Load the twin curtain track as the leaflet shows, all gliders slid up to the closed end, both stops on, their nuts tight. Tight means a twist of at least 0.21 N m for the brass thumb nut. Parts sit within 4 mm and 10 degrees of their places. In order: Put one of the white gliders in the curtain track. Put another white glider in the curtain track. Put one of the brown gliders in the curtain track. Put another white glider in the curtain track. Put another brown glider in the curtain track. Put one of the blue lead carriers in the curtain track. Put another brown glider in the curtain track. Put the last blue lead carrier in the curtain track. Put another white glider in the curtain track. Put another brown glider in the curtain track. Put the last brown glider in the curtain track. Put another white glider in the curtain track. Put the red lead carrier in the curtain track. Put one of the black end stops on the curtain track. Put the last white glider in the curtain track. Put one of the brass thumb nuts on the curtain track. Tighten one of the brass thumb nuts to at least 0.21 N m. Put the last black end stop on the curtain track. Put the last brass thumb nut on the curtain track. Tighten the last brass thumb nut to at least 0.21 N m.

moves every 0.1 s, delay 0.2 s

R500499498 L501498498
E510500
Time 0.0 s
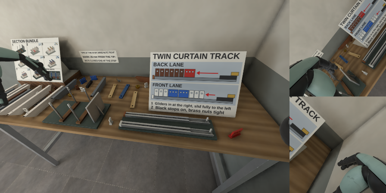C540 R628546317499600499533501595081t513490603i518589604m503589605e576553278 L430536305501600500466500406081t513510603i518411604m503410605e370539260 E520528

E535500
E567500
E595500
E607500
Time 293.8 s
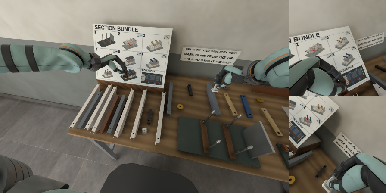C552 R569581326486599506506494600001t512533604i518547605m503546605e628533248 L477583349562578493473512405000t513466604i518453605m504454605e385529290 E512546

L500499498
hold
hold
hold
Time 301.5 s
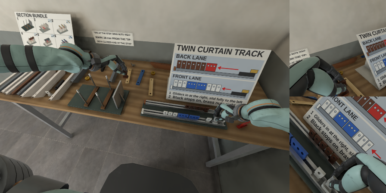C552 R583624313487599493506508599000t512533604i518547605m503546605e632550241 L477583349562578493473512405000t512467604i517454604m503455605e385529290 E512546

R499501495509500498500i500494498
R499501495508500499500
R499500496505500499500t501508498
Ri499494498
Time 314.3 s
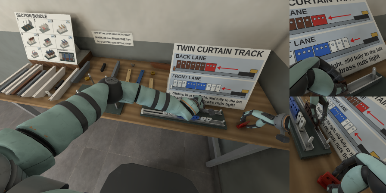C552 R617629308489599502474495596017t512524605i517554605m503554605e633544226 L572626329560579495479510403000t512467604i517454605m503455605e469572312 E512546

hold
hold
Rt500505500i500495500m500497501 Lt500495498i500503498m500502499
Ri500494500m500496501 Lt500499500i500501500m500501500
Rt500505500i500494500m500495500 Lt500501500i500499500m500499500
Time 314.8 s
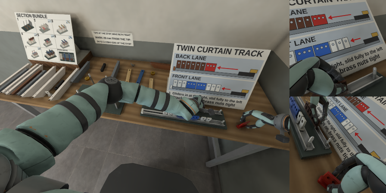C552 R617629308489599502474496596016t513525605i517554606m503553605e633544226 L572626329560579495479510403000t512467604i517454605m503455605e469572313 E512546

Rt500505500i500494500m500494500 Lt500501500i500498500m500498500
Rt500505500i500494500m500494500 Lt500502500i500498500m500497500
Rt500505500i500494500m500495500 Lt500503500i500497500m500497500
Rt500502499i500497499m500499499 Lt500507500i500494500m500494500
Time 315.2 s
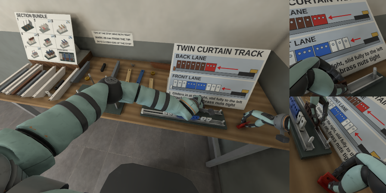C552 R617629308489599502474496596003t513531605i518547606m503547606e633544226 L572626329560580495478510403004t512469604i517452605m503453605e469572313 E512546

Rt501506498i500495498m501499499 Li500495500
Rt501508497i500496498 Lt500504500
Ri500498499m500498499
Ri500499499 Lt501500500
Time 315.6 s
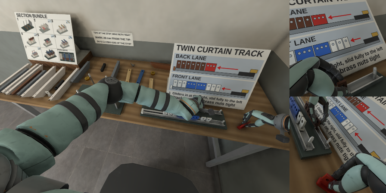C552 R617629308489599502474496596001t512531605i518543606m504546605e633544226 L572627329560580495479510403015t512475604i517447605m503447605e469572312 E512546

Ri500499499
hold
hold
R499495499 L499495499
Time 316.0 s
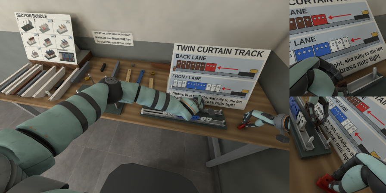C552 R617629308489599502474496596001t512531605i518543606m503546605e633544226 L572626329560580495479510403016t513475604i517447605m503447605e469572312 E512546

R498491499 L499491499
R498486499 L499487499
R499482499 L498484499
R498481499 L494481499500499500500e497487505
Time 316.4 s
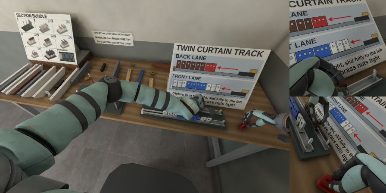C552 R617627307489599501474496596001t512531605i518543606m503546605e633543226 L572624329560579495478510403016t513475604i517447605m503447605e469571313 E512546

R498481499 L489479500500499501500
R498481500 L479476503500498502500
R498482500 L470473505499497504500
R495484502500501500500 L465472505499496504500e475475511
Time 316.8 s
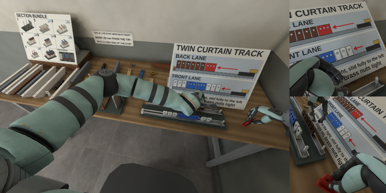C552 R617619307489599502474495596001t512531605i518543606m503546605e633539223 L569616330560580496480510403016t513475604i517447605m503447605e466566315 E512546

R490486505500503500500 L463472505500496504500
R485489508499505500500e499495509 L462472506500496505500
R482492511498507499500 L462472506499497505500
R480493512499508499500t503508497i499499498 L461475506499497504500
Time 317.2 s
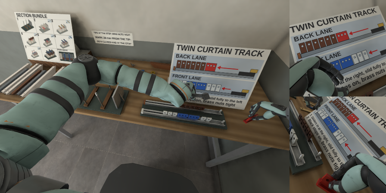C552 R614613309489599502477496597001t512531605i518543606m503546605e633536222 L554605333555583499485509402016t513475604i517447605m503447605e455556320 E512546

R480493513499508500500 L460480507499497504500
R480493513499508500500 L458484508499497504500e467480499
R481494512499508500500t501506498i500495498 L457486508500497504500
R480493512499508500500 L457487508500497504500
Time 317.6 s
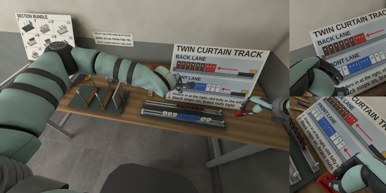C552 R605611316490599500490499599000t514533604i517546605m503546605e632536229 L535595337550587501490507401016t513475604i517447605m503447605e437544321 E512546

R480492512499508499500 L457486508499497504500
R480494511499508499500 L457487508499497504500
R481495510499508500500 L456487508500497504500
R483500508498509500500e494503521 L456487508500497503500e465485484
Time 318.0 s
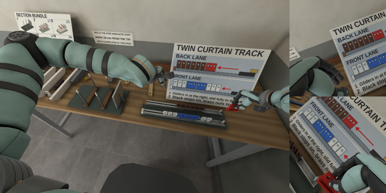C552 R597608321491600500502501600000t514533604i518546606m503546605e632538236 L516589340545589503494506400016t513475604i517447605m503447605e421538317 E512546

R484505507497510500500 L456487508499497503500
R485506506496510499500 L456487508499498504500
R486506505496510499500 L457486508500498504500
R486507505496511500500t500505499 L457487507500497504500
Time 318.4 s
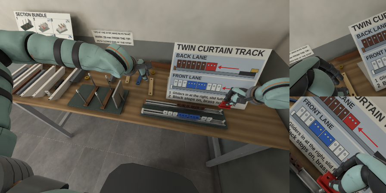C552 R591609324490599497515504599000t514533604i518546606m503546605e630539243 L499584344541591504498506400016t513475604i517447605m503447605e409532311 E512546

R487507505496510500500 L459488507500497503500
R489505503497508500500 L466489506500498503500
R492503502498506500500 L476492504499498502500
R496501501 L488495502
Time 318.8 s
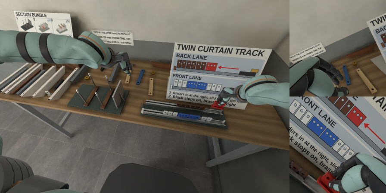C552 R585613327490599492531511595001t513532604i518545605m503546605e627542253 L480579348536593506501506400016t513475604i517447605m503447605e393528299 E512546

L496497500
hold
hold
hold
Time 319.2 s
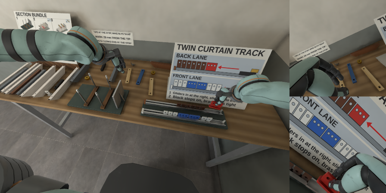C552 R584614328489599491533512594001t513532604i518545605m503546605e626543255 L476578348536593505502505400016t513475604i517447605m503447605e391527296 E512546

hold
R500499499 L501499499
R501499499
hold
hold
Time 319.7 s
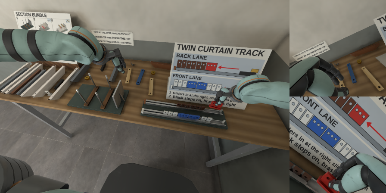C552 R584614328489599491533512594001t513532604i518545605m503546605e626543255 L477578348535593505502505400016t513475604i517447605m503447605e392527297 E512546

Rt499506498
hold
R500500499
R499502499500498500500
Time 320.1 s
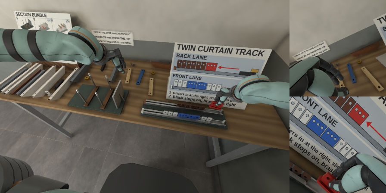C552 R584614328489599491533512594001t513532604i518545605m503546605e626543255 L477578348535593505502505400016t513475604i517447605m503447605e392527297 E512546

R499503499500497500500
R500504498500497499500
R500504498500497499500
R499504499501496500500
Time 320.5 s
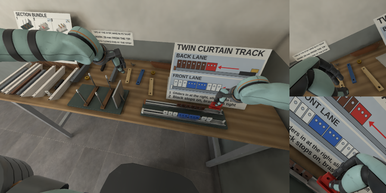C552 R584616327490599491530512595001t512532604i518545605m503546605e626543255 L477578348535593505502505400016t513475604i517447605m503447605e392527297 E512546

R499504499501496500500
R500504499500497500500
R499504499500497500500
R499504498501496499500
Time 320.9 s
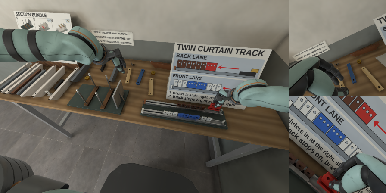C552 R584618327491599491525511596001t512532604i518545605m503546605e626545255 L477578348535593505502505400016t513475604i517447605m503447605e392527297 E512546

R499504498501497499500
R499503499500497500500
hold
R500499499
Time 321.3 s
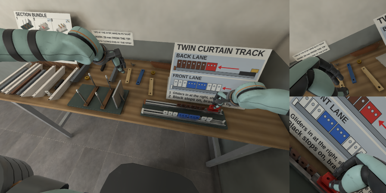C552 R584621327492599491520510597001t512532604i518545605m503546605e626546255 L477578348535593505502505400016t513475604i517447605m503447605e392527297 E512546

Rt501506498
hold
R500499499501500500500
R499500498502502499500
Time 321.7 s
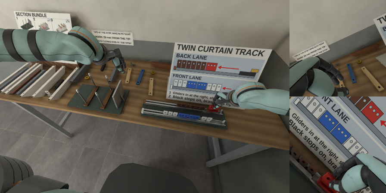C552 R584621327492599491519511598001t512532604i518545605m503546605e626546255 L477578348535593505502505400016t513475604i517447605m503447605e392527297 E512546

R499501498503503498500
R499502499500502499500
R499501500498501501500
R499501500498500501500
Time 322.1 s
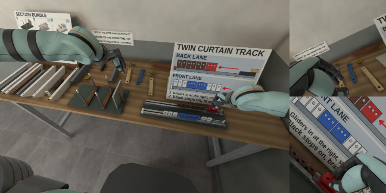C552 R584622327493600493522509597000t513532604i518545605m503546605e626548255 L477578348535593505502505400016t513475604i517447605m503447605e392527297 E512546

R500502500
R500501500
R500499501
hold
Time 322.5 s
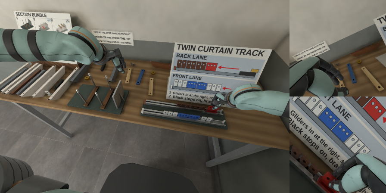C552 R584623327492599491522511597000t513532604i518545605m503546605e626548256 L477578348535593505502505400016t513475604i517447605m503447605e392527297 E512546

R500499500501500499500
R500499499503500499500
R499500497506500499500
R500501496508500498500
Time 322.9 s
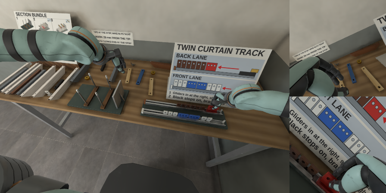C552 R584623328493599492522509597000t513532604i518545605m503546605e626548256 L477578348535593505502505400016t513475604i517447605m503447605e392527297 E512546

R500501495509500498500
R499501495509500499500
R499501495508500499500
R499500496505500499500
